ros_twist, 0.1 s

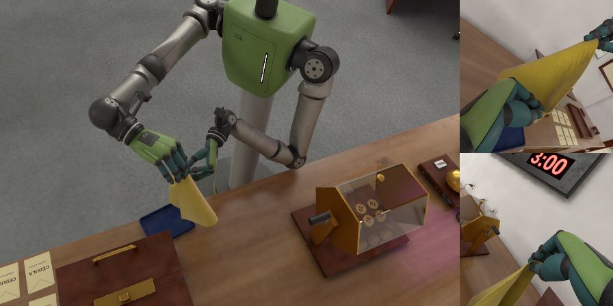R 628 146 400, -6 56 -83, -10 82 56, 0, tips 15 43 124, 22 53 126, 4 49 126, -12 48 122, -28 49 109. L 562 78 240, 88 -45 -15, -44 -89 12, 0, tips 13 -44 124, 22 -50 126, 1 -51 126, -13 -46 121, -27 -49 109. Camera 928 447 1094, -49 -29 -82, -59 81 6

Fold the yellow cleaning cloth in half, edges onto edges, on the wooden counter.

right_twist: {linear: {x: 0.000, y: 0.000, z: 0.000}, angular: {x: 0.00, y: 0.00, z: 0.00}}
right_gripper: {position: 0.000}
right_thumb: {thumb_x: 0.000, thumb_y: 0.000, thumb_z: 0.000}
right_index: {index_x: 0.000, index_y: 0.000, index_z: 0.000}
right_middle: {middle_x: 0.000, middle_y: 0.000, middle_z: 0.000}
right_ring: {ring_x: 0.000, ring_y: 0.000, ring_z: 0.000}
right_little: {little_x: 0.000, little_y: 0.000, little_z: 0.000}
left_twist: {linear: {x: 0.000, y: 0.000, z: 0.000}, angular: {x: 0.00, y: 0.00, z: 0.00}}
left_gripper: {position: 0.000}
left_thumb: {thumb_x: 0.000, thumb_y: 0.000, thumb_z: 0.000}
left_index: {index_x: 0.000, index_y: 0.000, index_z: 0.000}
left_middle: {middle_x: 0.000, middle_y: 0.000, middle_z: 0.000}
left_ring: {ring_x: 0.000, ring_y: 0.000, ring_z: 0.000}
left_little: {little_x: 0.000, little_y: 0.000, little_z: 0.000}
